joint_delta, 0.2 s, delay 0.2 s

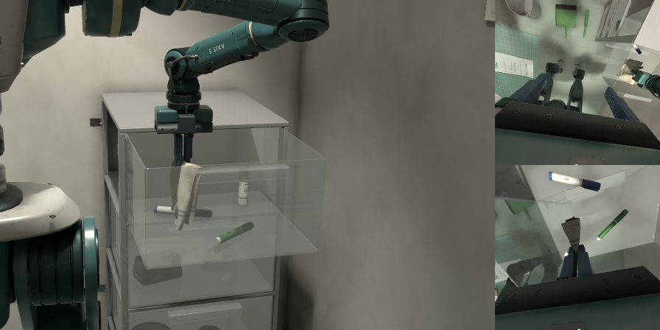R joints 40 79 -69 112 -110 67 38, 340 -388 162, 1 0 -100, -5 -100 0, 5. L joints 116 5 -93 96 -64 87 -90, 347 -65 467, 0 0 -100, 0 -100 0, 110. Torso joints 435. Camera -919 -105 564, 91 -30 -29, -31 -95 4

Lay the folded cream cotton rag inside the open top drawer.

R500497503494507504533499
